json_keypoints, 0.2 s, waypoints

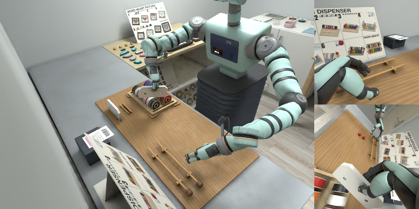R 577 -33 158, 5 -20 -98, 44 89 -15, 5, tips 13 30 104, 20 48 105, 5 48 105. L 660 328 82, 0 -64 -77, -100 0 0, 40, tips 12 -13 104, 20 -65 105, 5 -65 105. Base. Camera 1026 655 704, -44 -65 -62, -80 59 -6
{"right": {"points": [570.0, -9.6, 275.4, 570.9, -44.3, 159.9, 582.1, -21.9, 156.0], "thumb": [12.8, 29.9, 104.2], "index": [20.2, 47.9, 105.3], "middle": [4.9, 47.7, 104.9]}, "left": {"points": [659.0, 405.2, 173.5, 629.7, 328.0, 81.5, 689.4, 328.2, 81.6], "thumb": [12.5, -13.1, 104.4], "index": [19.7, -65.4, 105.4], "middle": [5.4, -65.4, 105.1]}, "base": [0.0, 0.0, 0.000]}

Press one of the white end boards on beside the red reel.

{"right": {"points": [532.8, 18.0, 254.2, 542.8, -18.9, 140.1, 545.9, 0.4, 135.8], "thumb": [13.8, 42.3, 99.9], "index": [18.8, 42.7, 103.5], "middle": [4.6, 41.1, 102.0]}, "left": {"points": [658.7, 404.5, 173.2, 629.9, 327.0, 81.1, 689.9, 327.5, 81.5], "thumb": [12.7, -13.6, 104.5], "index": [19.7, -64.8, 105.4], "middle": [5.4, -64.5, 104.8]}, "base": [0.1, -0.8, -0.001]}
